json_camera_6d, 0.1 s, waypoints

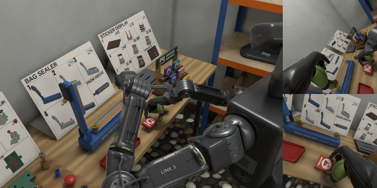R 48 116 1355, -23 91 36, -76 -40 52, 29, tips 15 17 124, 15 76 125, 7 45 63, -10 42 56, -22 42 51. L -46 -5 1083, -18 51 84, 15 86 -49, 41, tips 15 -8 124, 14 -85 125, 6 -43 74, -10 -41 66, -21 -39 60. Base. Camera 946, 0 -80 -60
{"right": {"position": [0.048, 0.116, 1.355], "rotation": [-0.611, 0.151, -0.777, -0.758, -0.395, 0.519], "gripper": 0.029, "thumb": [0.015, 0.017, 0.124], "index": [0.015, 0.076, 0.125], "middle": [0.007, 0.045, 0.063], "ring": [-0.010, 0.042, 0.056], "little": [-0.022, 0.042, 0.051]}, "left": {"position": [-0.046, -0.005, 1.083], "rotation": [0.972, -0.044, 0.230, 0.154, 0.859, -0.488], "gripper": 0.041, "thumb": [0.015, -0.008, 0.124], "index": [0.014, -0.085, 0.125], "middle": [0.006, -0.043, 0.074], "ring": [-0.010, -0.041, 0.066], "little": [-0.021, -0.039, 0.060]}, "base": [0.000, 0.000, 0.000]}

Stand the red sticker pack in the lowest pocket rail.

{"right": {"position": [0.048, 0.116, 1.355], "rotation": [-0.614, 0.151, -0.775, -0.756, -0.396, 0.521], "gripper": 0.014, "thumb": [0.016, 0.033, 0.121], "index": [0.017, 0.061, 0.122], "middle": [0.007, 0.045, 0.062], "ring": [-0.011, 0.043, 0.056], "little": [-0.021, 0.041, 0.052]}, "left": {"position": [-0.046, -0.005, 1.084], "rotation": [0.972, -0.041, 0.230, 0.152, 0.858, -0.490], "gripper": 0.041, "thumb": [0.015, -0.008, 0.124], "index": [0.014, -0.086, 0.125], "middle": [0.006, -0.043, 0.074], "ring": [-0.010, -0.041, 0.066], "little": [-0.021, -0.039, 0.060]}, "base": [0.000, 0.000, 0.000]}
